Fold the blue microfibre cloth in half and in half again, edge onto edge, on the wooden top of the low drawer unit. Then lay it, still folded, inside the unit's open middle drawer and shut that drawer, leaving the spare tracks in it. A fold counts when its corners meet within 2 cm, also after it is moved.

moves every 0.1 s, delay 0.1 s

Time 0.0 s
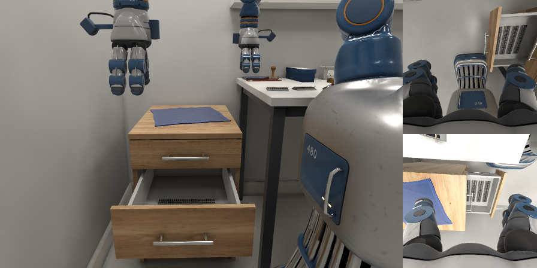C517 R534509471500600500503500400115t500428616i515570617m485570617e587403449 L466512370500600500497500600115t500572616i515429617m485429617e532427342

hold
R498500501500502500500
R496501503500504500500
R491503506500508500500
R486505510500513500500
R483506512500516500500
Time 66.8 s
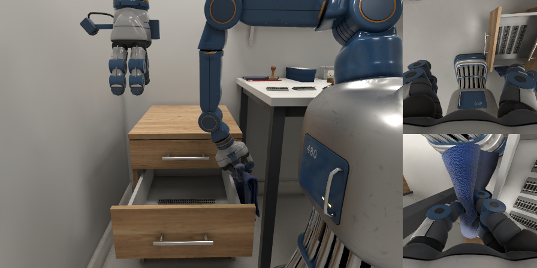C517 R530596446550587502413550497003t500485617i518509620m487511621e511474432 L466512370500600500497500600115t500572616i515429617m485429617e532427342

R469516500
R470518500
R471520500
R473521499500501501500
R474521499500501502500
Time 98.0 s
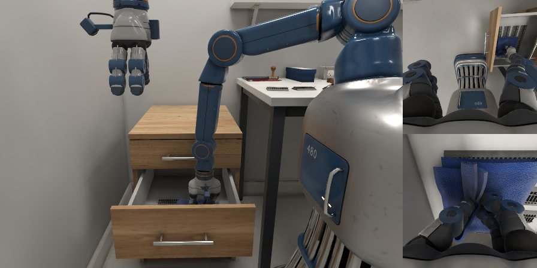C517 R499627443501600500400501497004t500496616i515523618m485521618e514497438 L466512370500600500497500600115t500572616i515429617m485429617e532427342

Ri500494499m500494499
Ri500493499m500493499
Ri500493499m500492502
Ri500493501m500492502
Ri500492502m500491500
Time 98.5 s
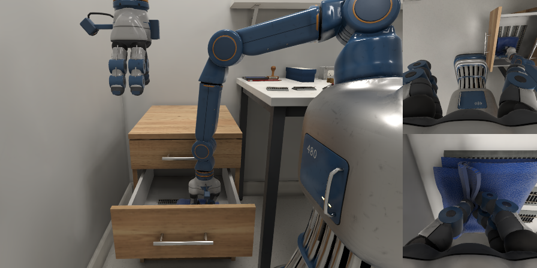C517 R499627443501600500400501497000t500494617i515516618m485515621e514497438 L466512370500600500497500600115t500572616i515429617m485429617e532427342

Ri500491500m500492497
Rm500493497
Ri500493498
Ri500494498
hold
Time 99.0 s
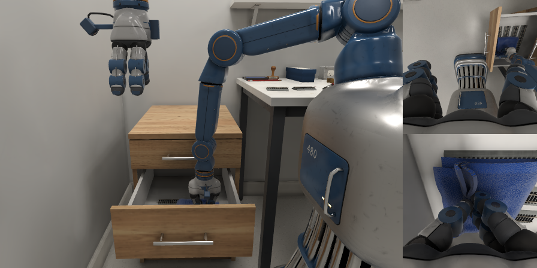C517 R499627443501600500400501497000t500494617i515511621m484510620e514497439 L466512370500600500497500600115t500572616i515429617m485429617e532427342

hold
Rm501498499
Rm501500500
Rt500506497i500497499m501498499
Rt500509494i500494497m501494497
Rt500512492i500491496m501491496
hold
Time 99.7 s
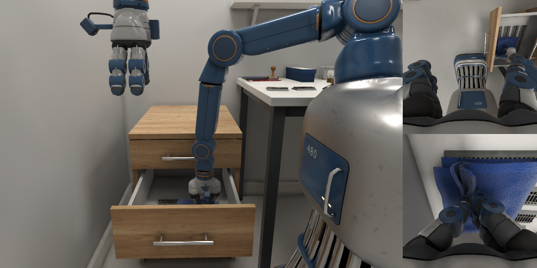C517 R499627443501600500400501497000t500496616i516508620m484510620e514497439 L466512370500600500497500600115t500572616i515429617m485429617e532427342

hold
hold
hold
hold
R498495500
R496490500
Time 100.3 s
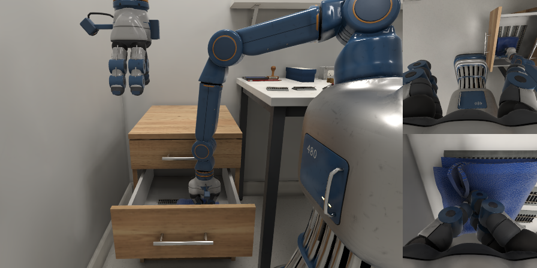C517 R499627443501600500400501497000t500498615i517506619m483507619e514497438 L466512370500600500497500600115t500572616i515429617m485429617e532427342

R494485500
R493483500
R493485500
R495489500
R497494500
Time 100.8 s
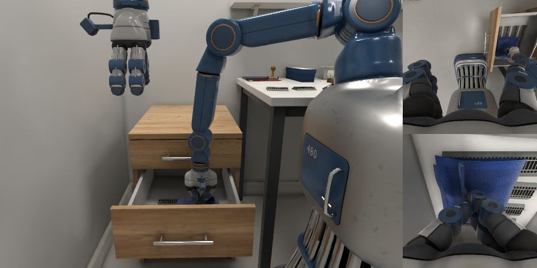C517 R495619443501600500400501497000t500499614i517506619m483506619e513490438 L466512370500600500497500600115t500572616i515429617m485429617e532427342

R499497500
hold
hold
hold
R504504500
R509508500
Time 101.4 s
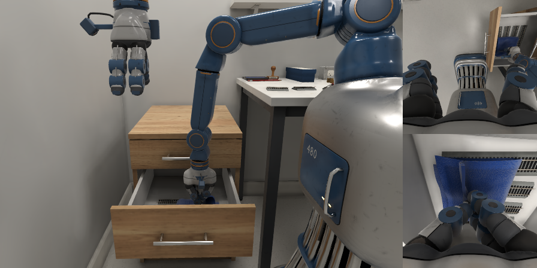C517 R495618443501600500400501497000t500499614i517506619m483506619e513488438 L466512370500600500497500600115t500572616i515429617m485429617e532427342

R513510500
R514512500
R514513500
R512512501
R509510501
